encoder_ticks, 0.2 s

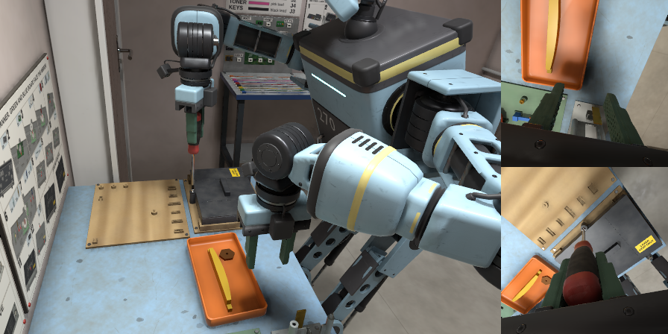R joints 126 16 -91 94 -77 90 110, 464 -15 1043, -1 3 -100, -52 -85 -2, 29. L joints 111 70 -87 126 -90 91 -36, 393 317 958, 0 0 -100, -100 2 0, 51. Torso joints 432. Base. Camera 599 758 1399, -30 -82 -48, -95 29 9
3487,2230,1011,3122,1174,3072,3299,29,3314,2848,1058,3482,1023,3082,1644,51,432,0,0,2048

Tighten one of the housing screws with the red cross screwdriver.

3501,2226,989,3121,1180,3055,3610,0,3314,2847,1059,3482,1023,3082,1644,51,432,0,0,2048
